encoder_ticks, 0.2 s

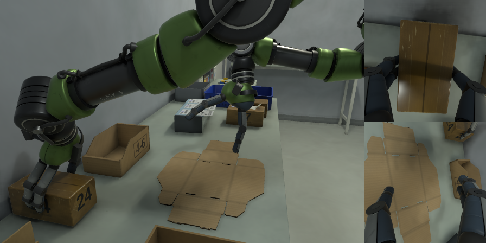R joints -5 -13 115 23 -109 3, 426 -103 126, 50 38 -78, 86 -11 50, 126, tips 0 -75 145, 12 74 147, -12 74 147. L joints 0 39 32 47 -62 62, 734 146 52, 34 -1 -94, -2 -100 0, 84, tips 0 51 145, 12 -50 147, -12 -50 147. Torso joints 757. Base. Camera 330 585 374, 24 -92 -30, -97 -25 -1
1991,1897,3355,2310,813,2086,126,0,-75,145,12,74,147,-12,74,147,2045,2493,2409,2588,1346,2748,84,0,51,145,12,-50,147,-12,-50,147,757,0,0,2048

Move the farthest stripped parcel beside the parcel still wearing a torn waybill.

1991,1896,3356,2310,813,2086,126,0,-75,146,12,74,147,-12,74,147,2045,2437,2591,2547,1258,2847,69,0,40,145,12,-41,146,-12,-41,147,757,0,0,2048
